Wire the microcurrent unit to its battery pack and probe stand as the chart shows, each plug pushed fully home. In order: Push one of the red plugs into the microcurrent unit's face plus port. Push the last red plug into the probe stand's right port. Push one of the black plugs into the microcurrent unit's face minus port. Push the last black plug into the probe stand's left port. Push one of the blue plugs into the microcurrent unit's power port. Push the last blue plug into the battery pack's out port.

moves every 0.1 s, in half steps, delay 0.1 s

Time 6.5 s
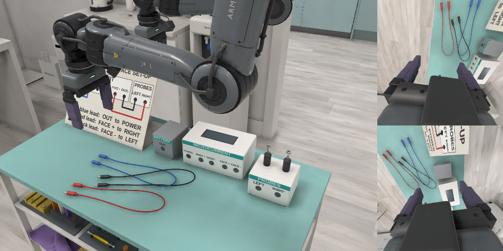C533 R465609506500600500553500585094e554560490 L434611431500600500553500585094e510566384

hold
B500501498
B498502491
B497504482
B495506473
B494508465
B493511457
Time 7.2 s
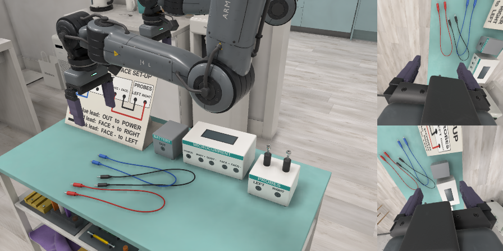C533 R471609510500600500559500581094e560560487 L434611437500600500559500581094e507566385

B492513450
B490514444
B489515438
B489516432
B489518428
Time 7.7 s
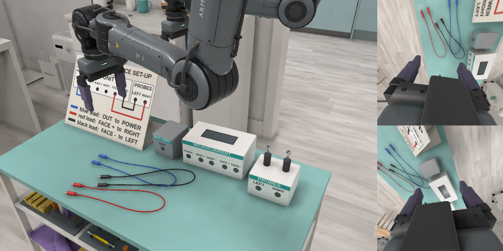C533 R491609518500600500575500567094e573560476 L439611454500600499575500566094e499566389

B488519425
B487519423
B487519421
B487519421
B488520421
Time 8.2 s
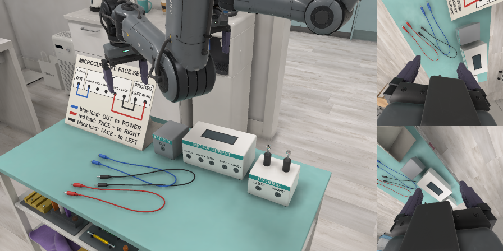C533 R521609523500600500591500542094e587560458 L453611477500600499591500541094e490566397

B488519423
B488518426
B488517429
B489517433
B490515439
